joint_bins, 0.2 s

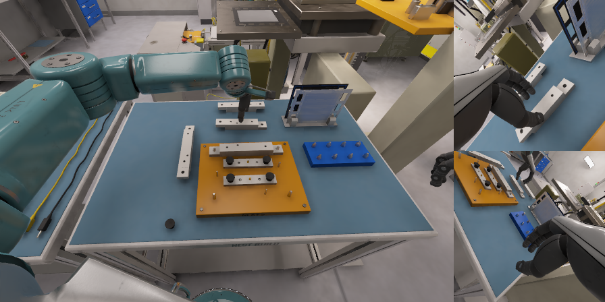R joints 95 85 -78 118 102 -59 -14, 451 -322 137, 3 3 -100, 71 71 4, 29, tips 15 25 124, 23 68 125, 6 69 125. L joints 95 27 -90 88 50 -74 72, 634 123 66, 2 0 -100, -99 -11 -2, 39, tips 15 -20 124, 24 -74 125, 6 -74 125. Torso joints 254. Base. Head 18 50. Camera 163 24 444, 61 20 -76, 31 -95 0

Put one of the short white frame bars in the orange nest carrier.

128 128 128 128 128 128 128 78 128 128 128 128 128 128 128 128 128 124 119 127 120 120 113 154 106 128 128 128 128 128 128 128 128 128 128 128 128 128 128 128
